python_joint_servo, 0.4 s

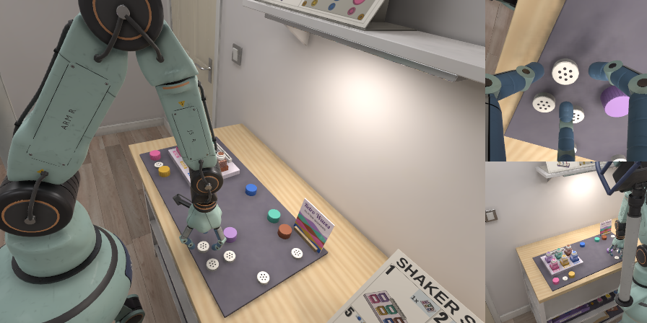R joints 14 21 140 5 14 -18, 299 -75 47, 0 0 -100, 100 -2 0, 55, tips 0 -35 146, 31 18 146, -31 18 147. Torso joints 315. Base. Camera 89 -485 685, 49 64 -60, 84 -54 10
arm.servo_j([0.242, 0.369, 2.446, 0.093, 0.249, -0.311])
arm.gripper.move(0.055)
arm.move_thumb(0.000, -0.035, 0.146)
arm.move_index(0.031, 0.018, 0.146)
arm.move_middle(-0.031, 0.018, 0.147)
torso.move(0.315)
base.move(0.000, 0.000, 0.000)

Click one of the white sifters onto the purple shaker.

arm.servo_j([0.238, 0.444, 2.446, 0.129, 0.174, -0.343])
arm.gripper.move(0.046)
arm.move_thumb(0.000, -0.031, 0.146)
arm.move_index(0.027, 0.016, 0.146)
arm.move_middle(-0.026, 0.015, 0.146)
